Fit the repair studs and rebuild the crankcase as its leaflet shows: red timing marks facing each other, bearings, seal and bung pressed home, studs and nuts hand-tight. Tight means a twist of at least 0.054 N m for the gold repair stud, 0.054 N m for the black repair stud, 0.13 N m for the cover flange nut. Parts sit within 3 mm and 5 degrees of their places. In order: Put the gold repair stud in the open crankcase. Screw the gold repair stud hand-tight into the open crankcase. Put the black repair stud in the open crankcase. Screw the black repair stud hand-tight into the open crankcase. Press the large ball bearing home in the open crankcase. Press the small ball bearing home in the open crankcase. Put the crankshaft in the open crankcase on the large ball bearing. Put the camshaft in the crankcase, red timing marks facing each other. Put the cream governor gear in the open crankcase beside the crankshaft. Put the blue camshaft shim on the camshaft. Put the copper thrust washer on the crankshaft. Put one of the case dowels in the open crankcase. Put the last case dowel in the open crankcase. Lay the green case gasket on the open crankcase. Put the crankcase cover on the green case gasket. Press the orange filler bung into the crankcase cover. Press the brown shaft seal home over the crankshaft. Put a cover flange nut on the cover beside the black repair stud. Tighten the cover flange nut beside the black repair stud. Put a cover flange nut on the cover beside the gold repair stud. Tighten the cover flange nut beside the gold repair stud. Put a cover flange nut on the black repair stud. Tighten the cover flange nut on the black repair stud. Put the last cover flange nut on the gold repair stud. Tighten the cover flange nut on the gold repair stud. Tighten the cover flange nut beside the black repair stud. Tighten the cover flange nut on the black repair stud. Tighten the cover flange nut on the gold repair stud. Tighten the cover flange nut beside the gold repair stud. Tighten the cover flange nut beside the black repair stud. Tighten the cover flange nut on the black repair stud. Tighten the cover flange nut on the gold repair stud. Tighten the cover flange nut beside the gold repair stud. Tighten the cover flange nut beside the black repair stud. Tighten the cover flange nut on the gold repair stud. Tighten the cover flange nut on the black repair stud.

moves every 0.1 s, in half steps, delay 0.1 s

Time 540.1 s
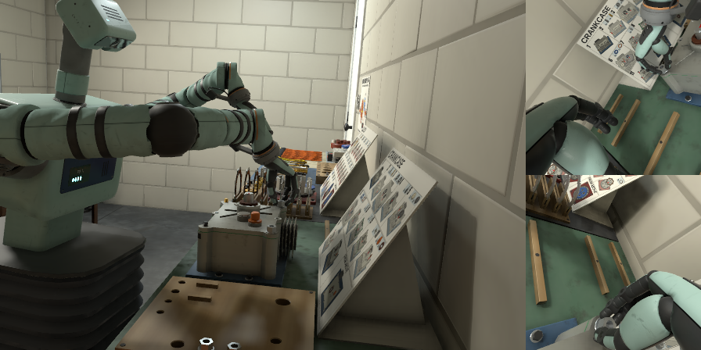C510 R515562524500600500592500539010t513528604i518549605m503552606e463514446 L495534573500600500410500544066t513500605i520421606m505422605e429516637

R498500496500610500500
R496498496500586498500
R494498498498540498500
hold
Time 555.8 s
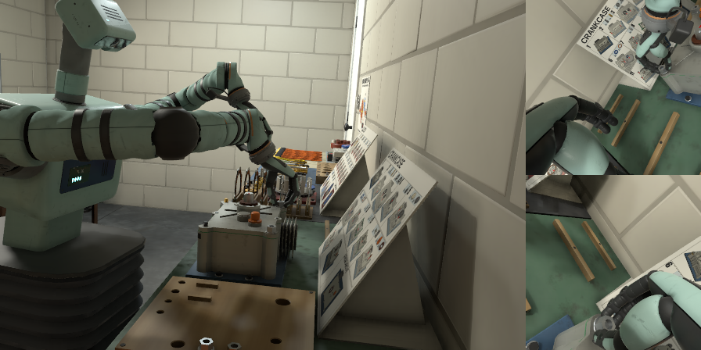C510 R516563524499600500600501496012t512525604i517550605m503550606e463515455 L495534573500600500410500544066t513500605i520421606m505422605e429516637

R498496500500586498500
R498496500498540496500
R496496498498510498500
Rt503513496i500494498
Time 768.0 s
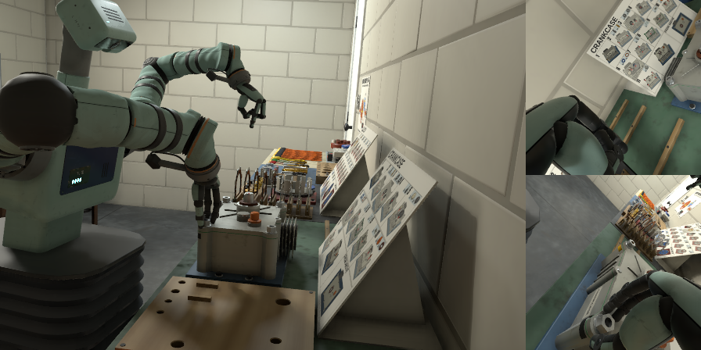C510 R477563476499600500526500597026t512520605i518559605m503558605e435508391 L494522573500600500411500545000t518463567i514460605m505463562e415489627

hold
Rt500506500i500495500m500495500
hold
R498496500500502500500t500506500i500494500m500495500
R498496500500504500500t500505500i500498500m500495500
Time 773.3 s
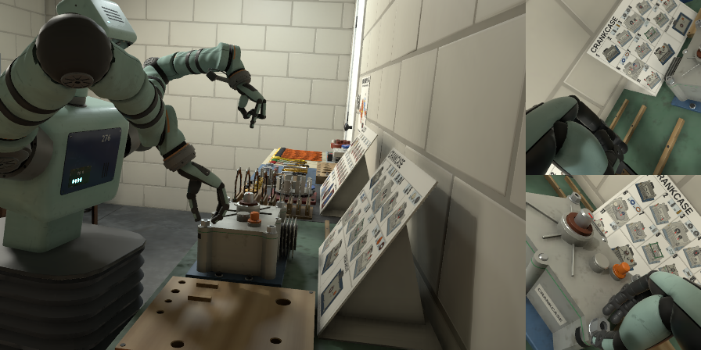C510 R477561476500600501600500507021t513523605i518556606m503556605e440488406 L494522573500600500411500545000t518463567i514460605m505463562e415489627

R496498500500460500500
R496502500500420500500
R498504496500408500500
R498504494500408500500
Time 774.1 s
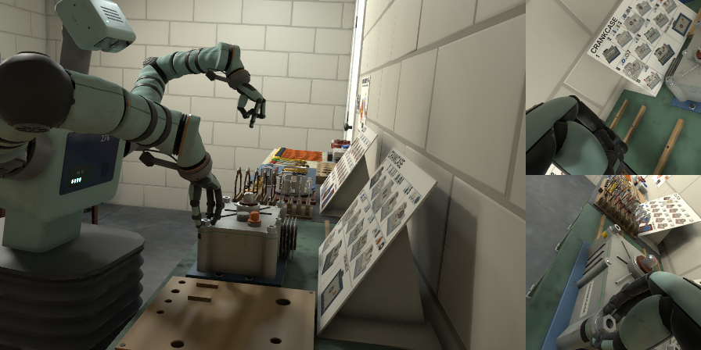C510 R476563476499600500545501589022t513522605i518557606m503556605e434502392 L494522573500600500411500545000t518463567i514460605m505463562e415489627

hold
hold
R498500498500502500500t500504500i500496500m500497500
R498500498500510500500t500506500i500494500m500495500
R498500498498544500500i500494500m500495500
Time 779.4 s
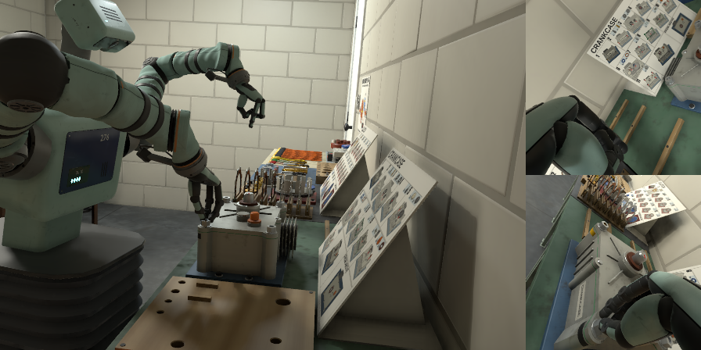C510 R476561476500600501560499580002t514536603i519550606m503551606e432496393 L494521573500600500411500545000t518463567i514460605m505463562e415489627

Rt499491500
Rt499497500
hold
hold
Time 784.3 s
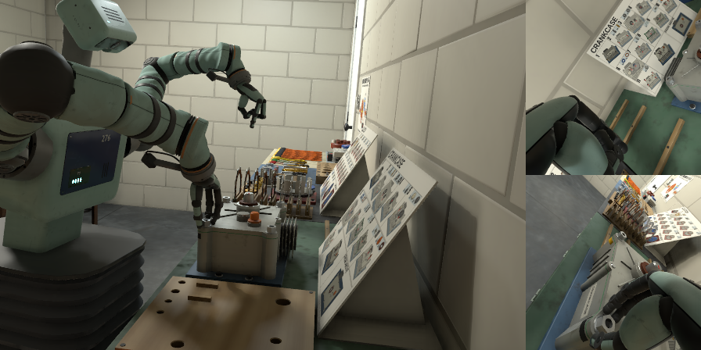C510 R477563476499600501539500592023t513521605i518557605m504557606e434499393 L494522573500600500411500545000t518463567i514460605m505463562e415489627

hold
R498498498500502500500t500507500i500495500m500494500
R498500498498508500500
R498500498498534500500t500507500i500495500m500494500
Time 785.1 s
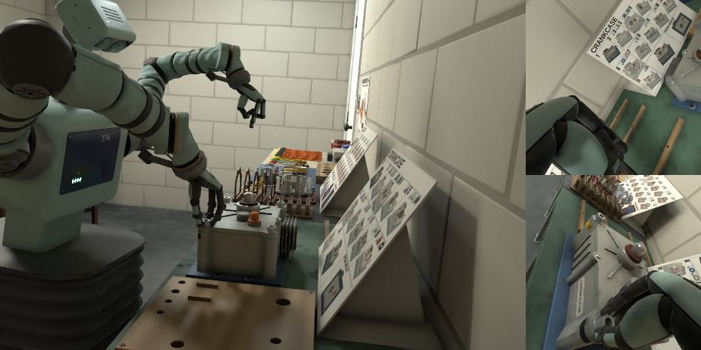C510 R476563476499600500576501565011t512529605i518551606m503553606e434490398 L494522573500600500411500545000t518463567i514460605m505463562e415489627

R498500498500570498500t505531484i499478490m501485494
R498500500500544498500t506524489i500483493m501490496
R498500498t509524489i501482493m500489496
R496504496t509516494i500487495m500492497
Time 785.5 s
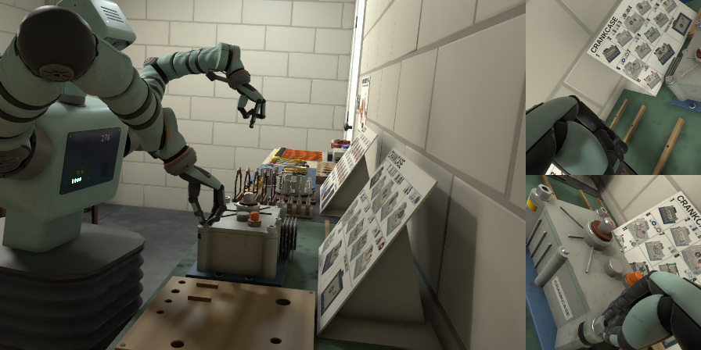C510 R477562476500600500595500530000t506536602i517548605m504549605e437487403 L494522573500600500411500545000t518463567i514460605m505463562e415489627

Rt502485506i499505502m500499500
Ri501511505
Rm501502502
Rt501486504i500509503m501504501
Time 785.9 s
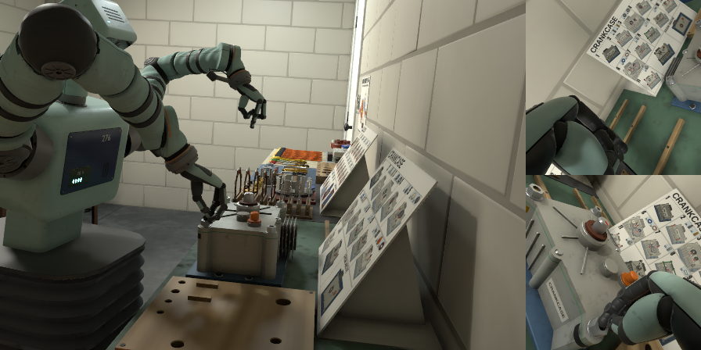C510 R477561476500600501596500529000t511542601i518541603m502546604e436486403 L494522573500600500411500545000t518463567i514460605m505463562e415489627

R500514502t501486502i500511501m500509500
R500510502t500489501i500511501m500510500
Rm501508500
Ri499503500m501503500
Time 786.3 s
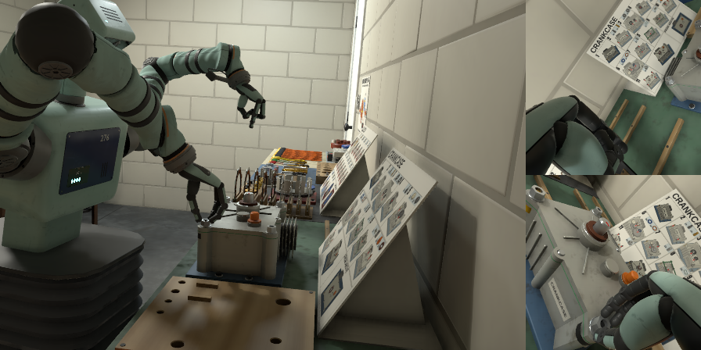C510 R477562476500600501596500529016t512525605i519554605m503554605e436486403 L494522573500600500411500545000t518463567i514460605m505463562e415489627

R494496498
hold
hold
hold
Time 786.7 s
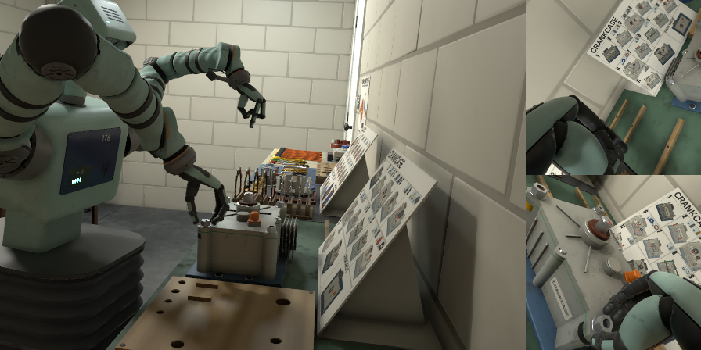C510 R476562476500600500596500529022t513522605i518557605m504557605e437486404 L494522573500600500411500545000t518463567i514460605m505463562e415489627

R498500498500460500500e486516475
R496500498500418502500
R496500496500408500500
R498498496502410498500e493556460
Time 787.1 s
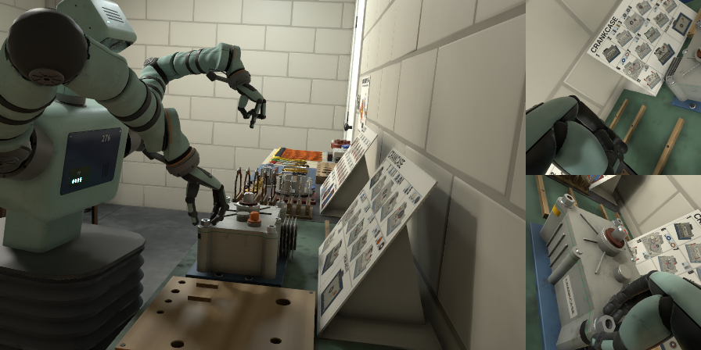C510 R476563476498600499583502556022t513522605i518557605m504557605e434489399 L494522573500600500411500545000t518463567i514460605m505463562e415489627

R500498498502408500500e509586461
R500500498502406502500
R500500498502402502500
R498500500502404500500
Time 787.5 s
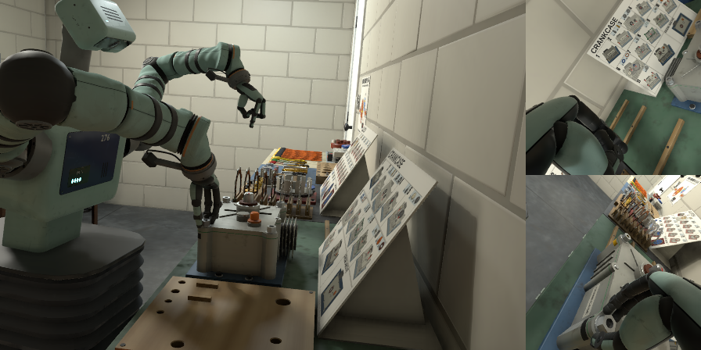C510 R476563476499600498527502596022t513522605i518557605m504557605e435503392 L494521573500600500411500545000t518463567i514460605m505463562e415489627

R496500502504434500500
hold
hold
hold
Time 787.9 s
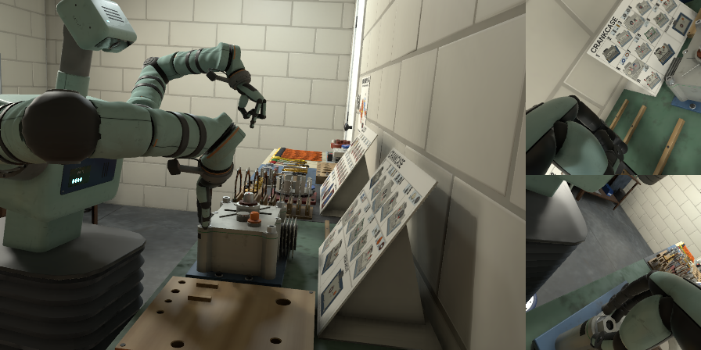C510 R476563476500600500480500598022t513522605i518557605m504557605e441512395 L494522573500600500411500545000t518463567i514460605m505463562e414489627

hold
R500498498
R500498498500486500500m500499500
R498498498498456500500
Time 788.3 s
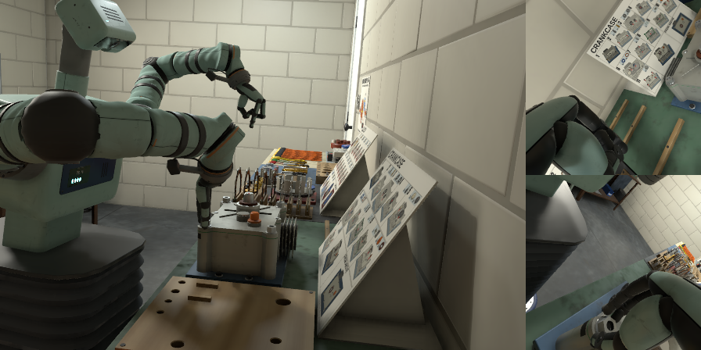C510 R476563476499600500480500598022t513522605i518557605m504557605e441512395 L494522573500600500411500545000t518463567i514460605m505463562e415489627

R498498498500444500500
R500498498500466500500t500501500
hold
R496498498
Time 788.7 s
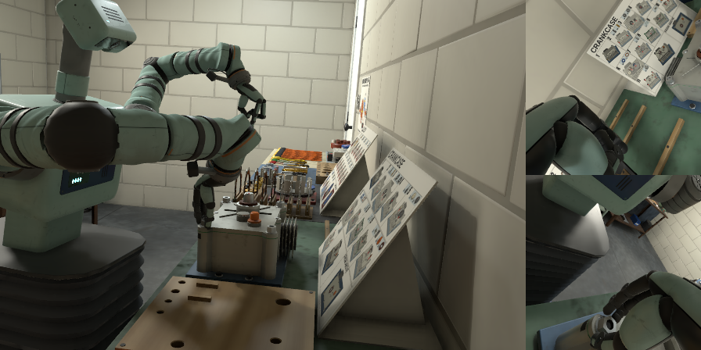C510 R477563476499600500451500587022t513522605i518557605m504556605e446515400 L494522573500600500411500545000t518463567i514460605m505463562e415489627

hold
Rt500505500i500496500m500496500
R500498500500502500500t500506500i500495500
R500498500500520500500i500495500m500496500
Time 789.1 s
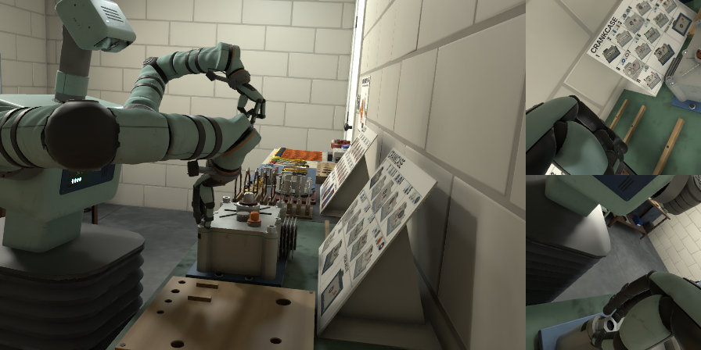C510 R476563476499600499451500587020t513523605i518556605m504555605e446515400 L494522573500600500411500545000t518463567i514460605m505463562e415489627

R498498498500560500500t500506500i500495500m500496500e468480468
R496500498500592500500i500494500m500495500
R496500498500606498500t500505498i500496499m500499499
R496502498500606498500t503521492i499486495m500493497
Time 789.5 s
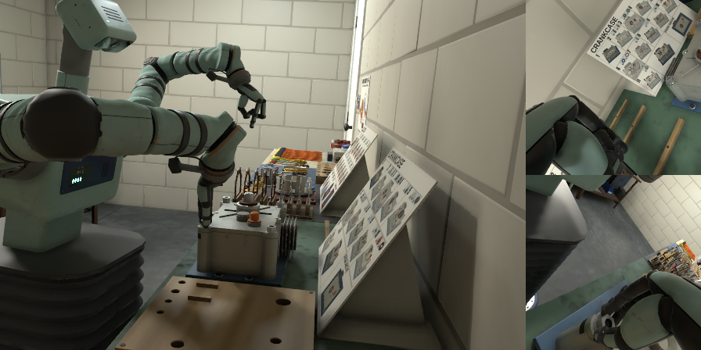C510 R477563476499600499490501600011t512528605i518551606m504552606e440510394 L494522573500600500411500545000t518463567i514460605m505463562e415489627

R496502498502596500500t505534483i498478489m500487494e471418510
R500502498502586500500t505534481i498477488m501485494
R502502498502558500500t505535480i498478489m501485494
Rt505527485i498488493m501486494
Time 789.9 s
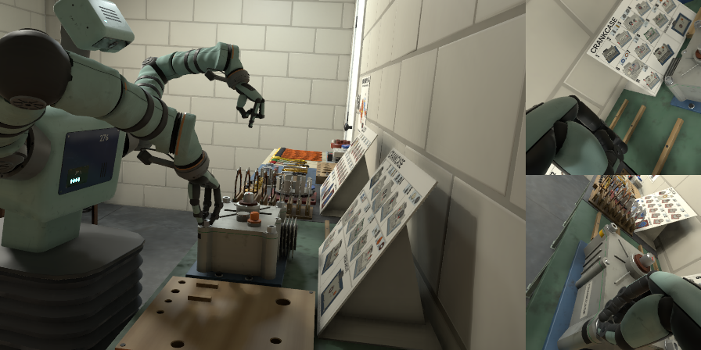C510 R475563476499600499560501580000t511534603i518541603m503553606e433494395 L493521573500600500411500545000t518463567i514460605m505463562e415489627

Rt510523489i500498499m500482494
Rt504484507i501518509m500495499
Rt502481511i501512506m501497499
R501498490500502498500t500476512i500513506m501499502
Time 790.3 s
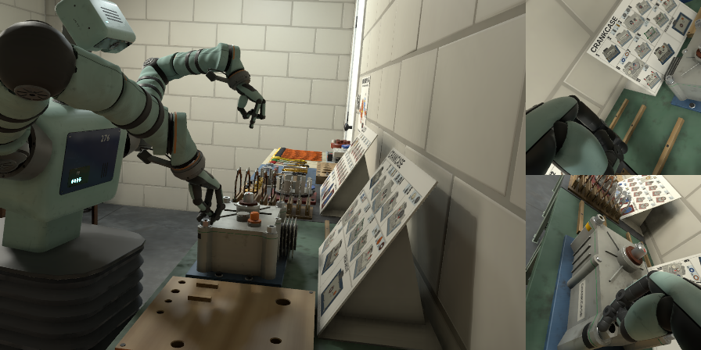C510 R476563477499600500567500574000t512555593i518535600m502548604e433493396 L494522574500600500411500545000t518463567i514460605m505463562e415489627

Rt501481507i499508503m501499501
R503506486t500478505i499509501m501504500
R503508490t499478503i499506499m501506499
R502510496
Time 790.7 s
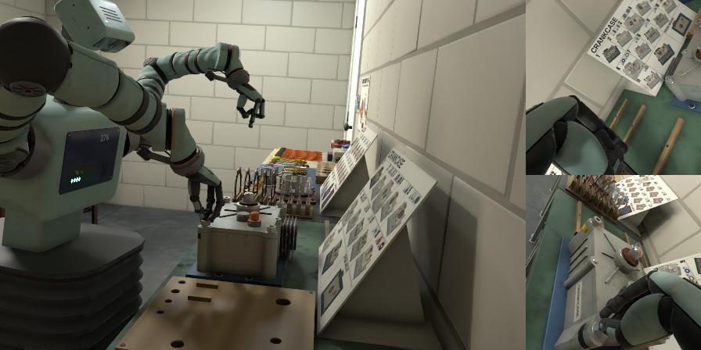C510 R476561476500600501568499573009t513531604i518552606m503553606e432492395 L494522572500600500411500545000t518463567i514460605m505463562e415489627

Rt500494500
Rt500499500m500501500
hold
Rt500501500
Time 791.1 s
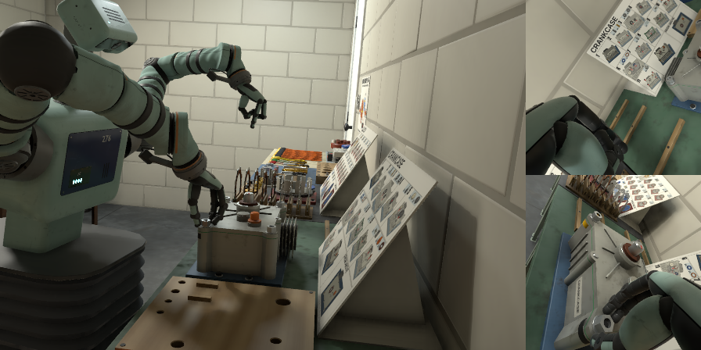C510 R477563476499600500568500573023t513521604i518556605m504556605e433492395 L495522573500600500411500545000t518463567i514460605m505463562e415489627

hold
R498500498500488500500
R498500498498456502500
R500498498498428500500
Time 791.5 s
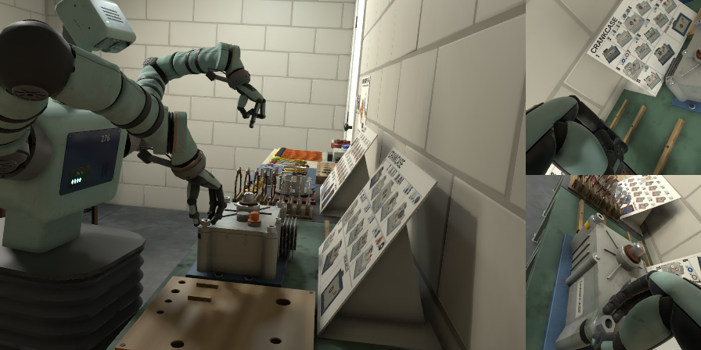C510 R476563476500600500565500576022t513522604i518556605m504556605e432493395 L494522573500600500411500545000t518463567i514460605m505463562e415489627

R500498498502416500500
R498500498502412502500
R498500498502412500500
R498500500502424500500
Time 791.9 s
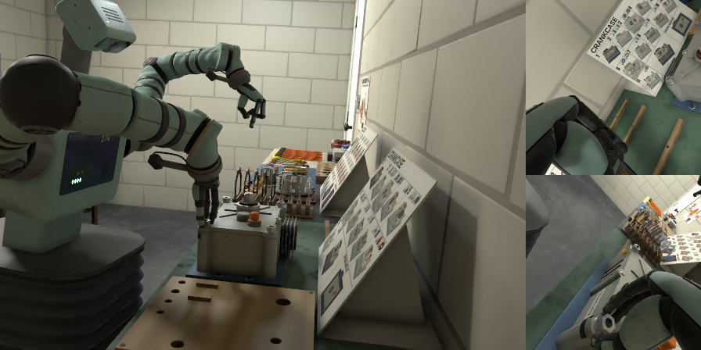C510 R476563476499600499510501599022t513522604i518556605m504557605e437504393 L494522573500600500411500545000t518463567i514460605m505463562e415489627

R498500500500458500500
R496498500500486500500
hold
hold
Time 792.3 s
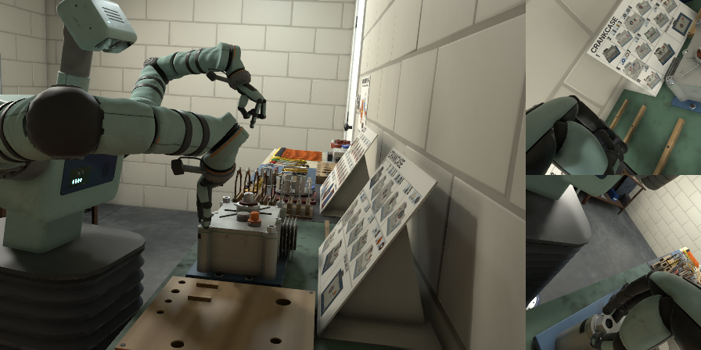C510 R477563476500600500474500597022t513522604i518556605m504556605e442511396 L494522573500600500411500545000t518463567i514460605m505463562e414489627

hold
hold
R500498498
hold
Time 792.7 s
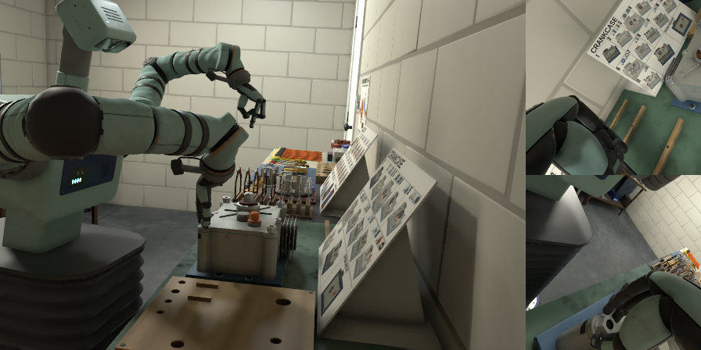C510 R476563476500600500474500597022t513522604i518556605m504556605e442511396 L494522573500600500411500545000t518463567i514460605m505463562e415489627

hold
R496484502500502500500t500499500i500501500m500501500e500488504
R497470512500504500500e503478510
R501472544500512500500e516476525
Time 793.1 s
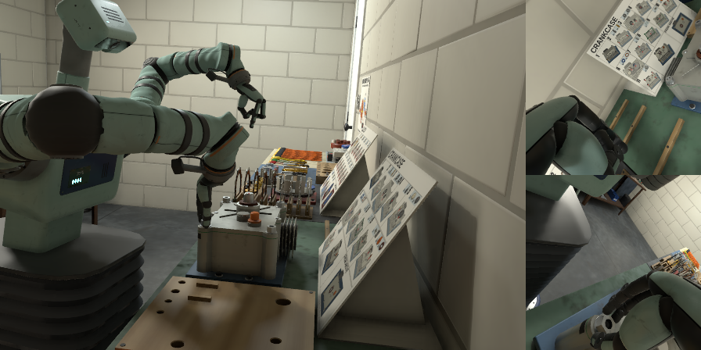C510 R477562476499600500475500597022t513522604i518557605m504557605e442510396 L494522573500600500411500545000t518463567i514460605m505463562e415489627

R505482578500520500500e533476548
R507490598500526500500
R507496608500530500500
R508496614502532498500
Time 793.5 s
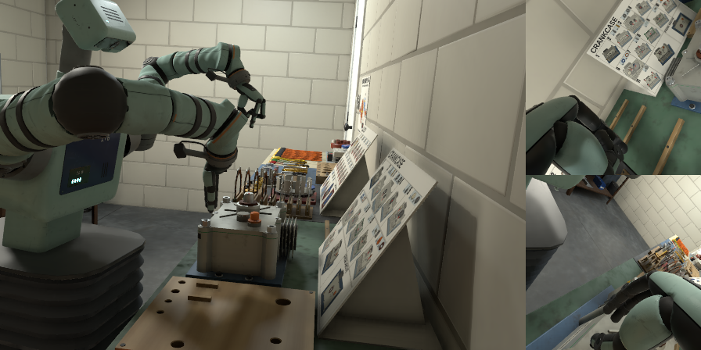C510 R478558491499600499488501599024t513521604i518557605m504557605e448504406 L494522573500600500411500545000t518463567i514460605m505463562e415489627

R508494614502532498500e529456596
R507494608502528498500e523456603
R509498596502526498500e517468597
R507510570502520498500e509480574
